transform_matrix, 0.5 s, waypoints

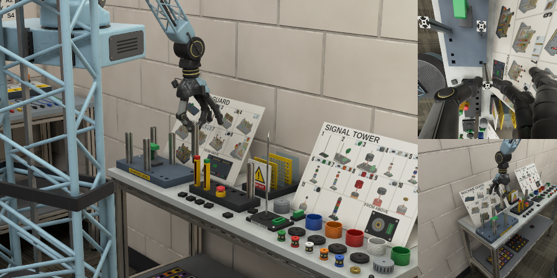R 809 104 201, 7 -4 -100, 93 -36 8, 14, tips 0 -20 175, 30 95 176, 0 17 177, -30 95 176. Camera -1179 -1018 802, 85 45 -28, 47 -88 0
matrix: 0.364 0.929 0.068 0.809 0.931 -0.363 -0.036 0.104 -0.009 0.077 -0.997 0.201; gripper: 0.014; thumb: 0.000 -0.020 0.175; index: 0.030 0.095 0.176; middle: 0.000 0.017 0.177; ring: -0.030 0.095 0.176

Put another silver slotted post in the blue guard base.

matrix: 0.364 0.929 0.069 0.796 0.931 -0.363 -0.036 0.108 -0.008 0.077 -0.997 0.177; gripper: 0.000; thumb: 0.000 -0.005 0.169; middle: 0.000 -0.005 0.167
